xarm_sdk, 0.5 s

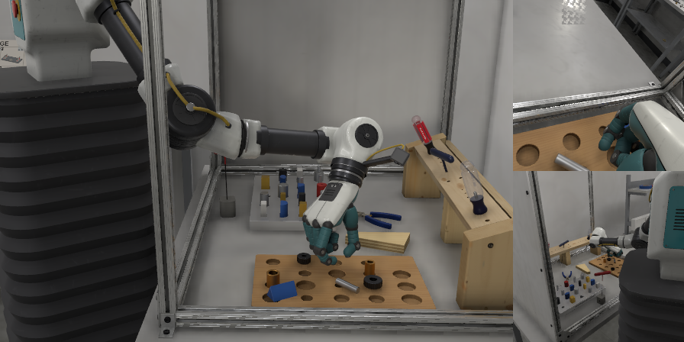R 290 -592 839, 5 -20 -98, -97 -23 0, 13, tips 17 27 107, 18 67 108, 6 44 74, -10 40 66, -21 39 59. Base. Camera -284 -1327 1315, 46 83 -32, 87 -49 -1
arm.set_servo_cartesian([289.6, -592.1, 839.3, 180.0, -12.0, -76.8])
arm.set_gripper_position(116)
arm.move_thumb(17.0, 27.1, 106.7)
arm.move_index(17.6, 66.8, 108.2)
arm.move_middle(6.1, 43.6, 74.3)
arm.move_ring(-9.9, 40.2, 65.8)
arm.move_little(-21.5, 39.1, 59.3)
base.move(0.0, 0.0, 0.0)

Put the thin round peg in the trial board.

arm.set_servo_cartesian([287.8, -593.2, 824.1, 180.0, -11.9, -77.3])
arm.set_gripper_position(117)
arm.move_thumb(17.0, 27.6, 106.0)
arm.move_index(17.5, 66.9, 108.3)
arm.move_middle(6.1, 43.6, 74.5)
arm.move_ring(-10.0, 40.2, 65.8)
arm.move_little(-21.3, 39.1, 59.4)
